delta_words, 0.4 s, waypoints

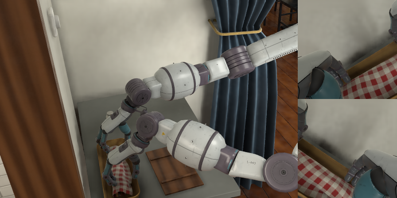R -218 1007 1300, 0 100 0, -98 0 -22, 57, tips 21 19 153, 30 96 155, 6 97 155. L -177 1003 1111, 0 100 0, 98 0 22, 56, tips 21 -20 153, 30 -96 155, 5 -96 155. Base. Camera 1912, -4 52 85, 100 9 0

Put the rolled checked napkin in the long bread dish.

R right 55 up 61 away 13 tipnear 2 tipleft 7 open 1t500500500i500500500 L right 51 up 61 away 11 tipnear 2 tipleft 7 open 1t500500500m500500500 B500500500
